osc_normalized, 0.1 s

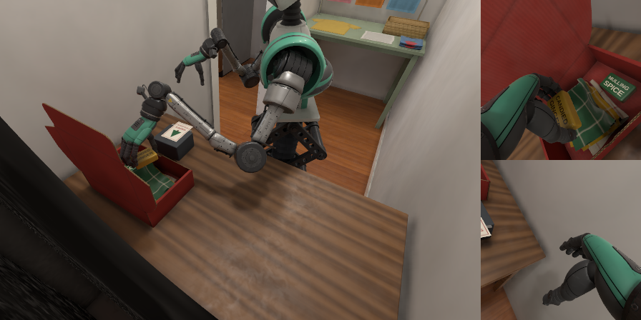R 436 -55 184, 14 1 -99, 98 13 14, 90, tips 15 -6 125, 21 99 126, 3 99 125, -12 100 121, -28 100 105. L 503 401 146, -4 8 -100, -68 -73 -3, 70, tips 15 -3 124, 21 -87 125, 4 -88 125, -12 -88 122, -28 -83 109. Base. Camera 166 945 694, 2 -71 -70, -100 -6 4

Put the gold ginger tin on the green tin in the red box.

[0.000, 0.000, 0.000, 0.000, 0.000, 0.000, -0.86, 0.000, 0.000, 0.000, 0.000, 0.000, 0.000, 0.000, 0.000, 0.000, 0.000, 0.000, 0.000, 0.000, 0.000, 0.000, 0.107, -0.046, -0.004, 0.004, 0.011, 0.078, -0.14, 0.000, 0.000, 0.000, 0.000, 0.000, 0.000, 0.000, 0.000, 0.000, 0.000, 0.000, 0.000, 0.000, 0.000, 0.000, 0.000, 0.000, 0.000]
